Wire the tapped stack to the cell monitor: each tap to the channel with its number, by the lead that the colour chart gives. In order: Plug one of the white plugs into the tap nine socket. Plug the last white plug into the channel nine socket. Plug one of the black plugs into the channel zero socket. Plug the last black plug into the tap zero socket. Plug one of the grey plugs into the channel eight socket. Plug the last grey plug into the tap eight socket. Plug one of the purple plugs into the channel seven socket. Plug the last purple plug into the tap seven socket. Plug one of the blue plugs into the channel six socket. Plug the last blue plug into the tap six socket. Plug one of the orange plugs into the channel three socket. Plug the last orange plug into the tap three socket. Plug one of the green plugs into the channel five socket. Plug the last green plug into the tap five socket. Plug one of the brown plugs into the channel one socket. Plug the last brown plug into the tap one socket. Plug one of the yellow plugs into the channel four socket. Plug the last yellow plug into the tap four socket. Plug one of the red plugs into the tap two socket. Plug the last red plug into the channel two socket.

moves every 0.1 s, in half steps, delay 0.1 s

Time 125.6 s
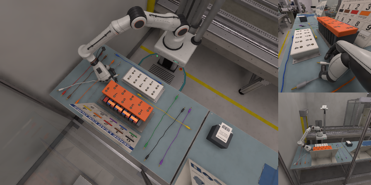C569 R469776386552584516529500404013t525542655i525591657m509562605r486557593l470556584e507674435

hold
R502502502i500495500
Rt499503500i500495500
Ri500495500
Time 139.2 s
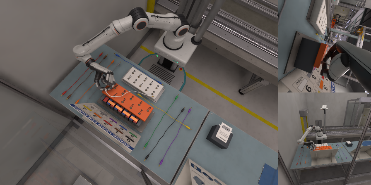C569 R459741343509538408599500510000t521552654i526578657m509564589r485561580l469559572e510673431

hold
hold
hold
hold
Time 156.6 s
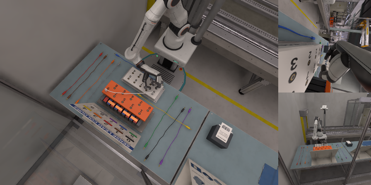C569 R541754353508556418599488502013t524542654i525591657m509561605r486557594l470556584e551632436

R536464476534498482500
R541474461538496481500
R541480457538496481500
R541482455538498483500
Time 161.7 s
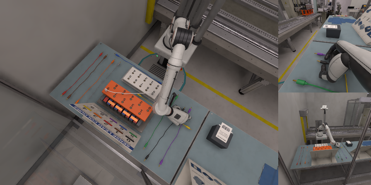C569 R597776319536584541576500435012t525543655i525590656m509561605r486557594l470555585e566661389

hold
Ri500495500
Rt499502500i500495500
Rt499502500
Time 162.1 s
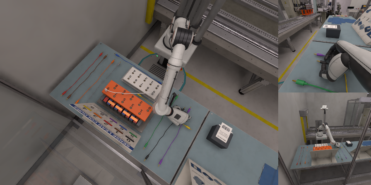C569 R597776318536584541576500435006t525546655i525585657m509561605r486557594l470555585e566661389

Rt499503500i500495500
R500500504t499504500i500495500
Ri500495500
Rt500504500i501495500
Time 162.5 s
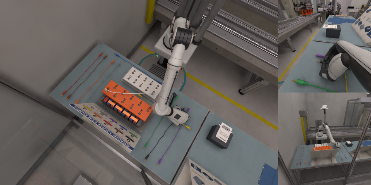C569 R597776318536584541576500435001t525549655i526581657m509561605r486557594l470555585e566661389

Rt499504500i500499500
Rt500501499i501498499l500500499
Rt500504498i501495498m500500498r500500498l500500497
Rt500506497i501493496m500500495r500500496l501500496
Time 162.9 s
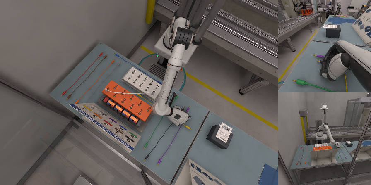C569 R597776318536584541576500435000t525550655i526579657m509561605r486557594l470556584e566661389

Ri501493497r500500496l501501496
R500492504m500500495r500500496l501501496
R498482504m500500496r500500496l501501496
R496462502498500500500m500500496r500501496
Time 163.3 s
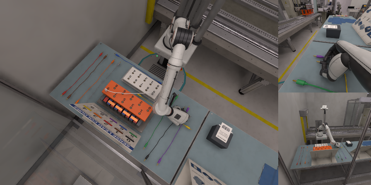C569 R597775318536584541576500435000t524550654i527578657m509562599r486557588l470557579e566660389

R494442500496498502500t500504499i500497498m500500496r500501496l500501497
R492420500486494504500t500503499m500500496r500501496l500501497
R490404502472488506500t500504499i500496498m500501497r499501497
R484382500458482507500t501505498i501495498m500502498r499502498l500501498
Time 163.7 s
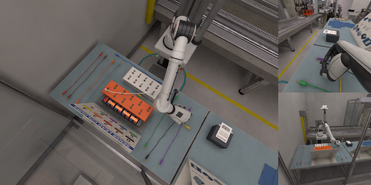C569 R595762318533588535578496437000t524550655i526578657m509562593r486558583l470558575e567654394

R478368498448478509500m500502498r499502498
R470360490444476511500t501506498i501494497m500501498r500502498l500501498
R464360482442474511500t501506497m500500498r500502498
R456366467442474511500
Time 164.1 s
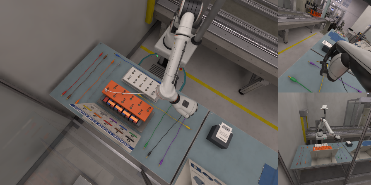C569 R589734314521598502588482456000t524551655i526578657m509564591r486560581l469559573e571637412

R449382455444474511500m500500499
R439402435442474509500r500500499
R433426421442476509500
R427448407442476511500
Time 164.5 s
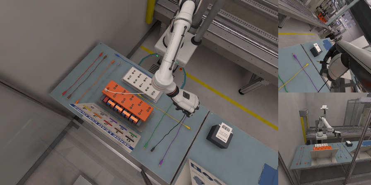C569 R578709301516591462596476483000t524551654i526578657m509564589r486561580l469559572e570633420

R423462401440474511500
R425472401440476511500
R425476405440476511500
R435472419444478509500
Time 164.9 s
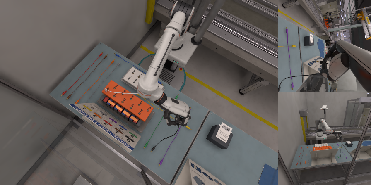C569 R560699276520565427598486514000t524551654i526578657m509564589r486561580l469559572e559644407

R441468431450482509500
R451460447462488505500
R461456459476492504500
R474452474488498502500
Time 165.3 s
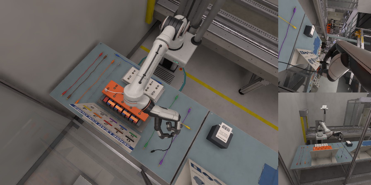C569 R550691264526546415596496527000t524551654i526578657m509564589r486561580l469559572e552654399

R486450486
R500450498t500505498
R512454508t500503499i501496498
R524462516i501497498m500500502r500499502l501499502
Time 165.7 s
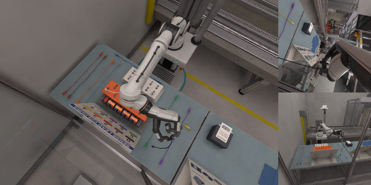C569 R548681261526543414596498528000t524551654i526578657m509564589r486561580l469559572e549660395

R530468522m500499504r500499503l501499503
R536478528t500503499l501499503
R538486531m500499503r500499502
R540500533
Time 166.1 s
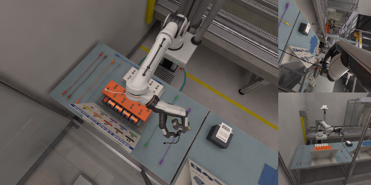C569 R555675265525543413596498527000t524550655i526578657m509563593r486560583l470558575e554652401

R540514535
R537526538l500500501
R531534544i500496498
R525542552t500504498i500495498m500501499r499501499l500500499
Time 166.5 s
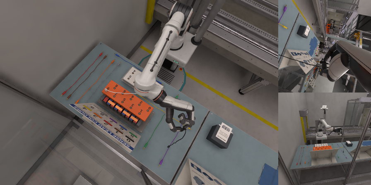C569 R564679272525542413596498527000t524550655i526578657m509562594r486559584l469558576e560642409

R519550562i501496498
R511556578t501504498i501495498m500501498
R501560592t501505498m500500498r500501498l501501499
R491562604i501494497m500500497r500501497l501501498
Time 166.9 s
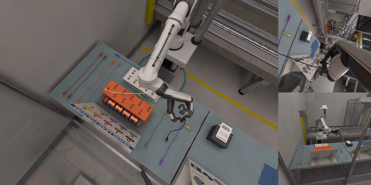C569 R567691287525542413596498526000t524550655i526578657m509563593r485560583l469558575e565634419

R484568614t501506498l500501498
R478574622m500501498
R472576626i501494497r500501499l500500499
R466578624
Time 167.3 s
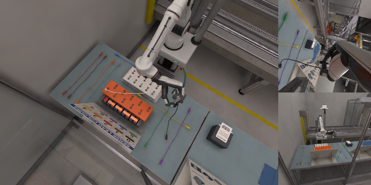C569 R564706311525541412596498526000t524551655i526578657m509564590r486561580l469559573e567628432

R462582622
R460584617
R461582609
R465576596
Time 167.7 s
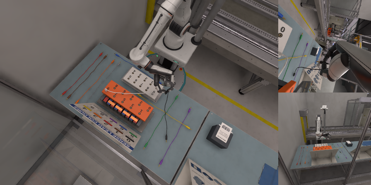C569 R555726340525541412596498527000t524551655i526577657m509564589r486561580l469559572e563627439

R469572582
R475564564
R479556550
R486544532
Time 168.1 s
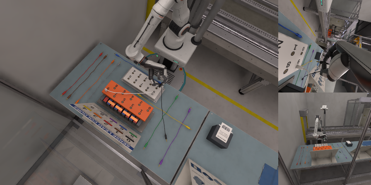C569 R550739353525541413596498527000t524551655i526577657m509564589r486561580l469559572e557629438

R490536520
R494524510
R498514506502500500500i501495497r500500499
R500506502
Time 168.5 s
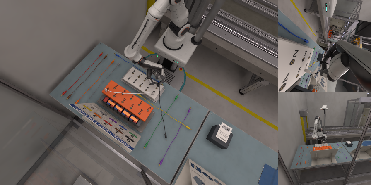C569 R548746357526542413596498527000t524551655i526577657m509564589r486561580l469559572e551632436

Rt501504498i501496498
Rt500503499i500497499m500499502r500499501l501500501
Rm500499503r500499503l501499503
Rm500499504r500499503
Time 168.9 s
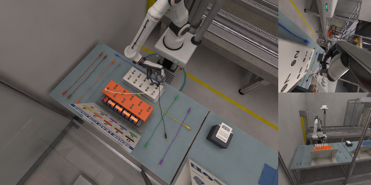C569 R548747357526543413596498527000t524550655i526578657m509563590r486561580l469559573e551632436

R500498502r500499503l501499503
hold
hold
hold
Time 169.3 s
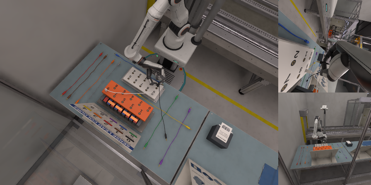C569 R548747357525543413596498527000t524550655i526578657m509563593r486559584l469558576e551632436

hold
hold
hold
Rt501503498m500500502
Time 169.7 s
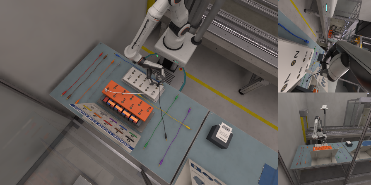C569 R548747357525543413596498527000t524550655i526578657m509563593r486559584l469558576e551632436

hold
hold
hold
hold
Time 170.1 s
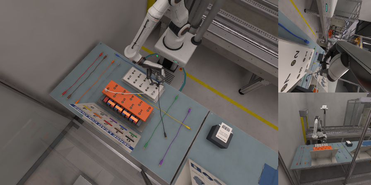C569 R548747357525543413596498527000t524550655i526578657m509563595r486559584l469558576e551632436

hold
R500502502502500500500
R500508502504500500500t501506498i501495497
R500516500510500498500t501508497i502492496m500500498r499500499l500500499
R500520500516500496500t501509496i502492495m500501496r499501497l500501498
R500522502514500496500i502491495l500501497
